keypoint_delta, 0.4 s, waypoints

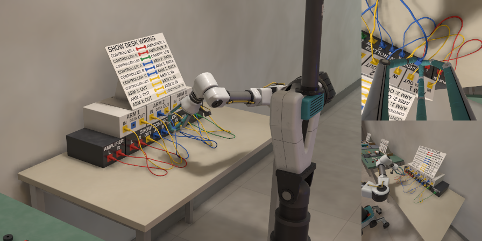R -30 802 2041, -46 80 37, -63 -1 -77, 7, tips 0 -22 198, 1 2 198, -6 1 200. Base. Camera 940, 0 35 94, 100 -1 0

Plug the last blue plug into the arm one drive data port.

R415490496498500506482500470t500519495i475485486m530485484 B500500500
